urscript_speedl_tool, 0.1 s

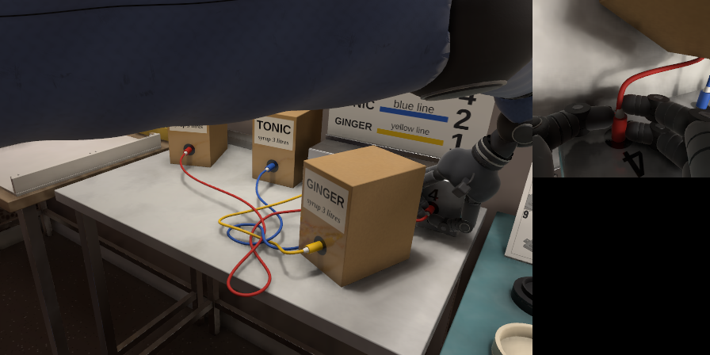R 333 403 746, -34 86 38, -71 -50 50, 7, tips 0 -18 158, 15 8 160, -15 14 159. Base. Camera 1295, 1 40 92, 100 -2 0

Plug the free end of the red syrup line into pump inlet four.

speedl(in_tool([0.015, -0.005, -0.002, 0.00, 0.00, 0.00]), a=5)
rq_move(178)
set_thumb([0.000, -0.290, 0.121])
set_index([0.000, 0.346, 0.117])
set_middle([0.000, 0.311, 0.112])
set_base([0.003, 0.000, 0.01])
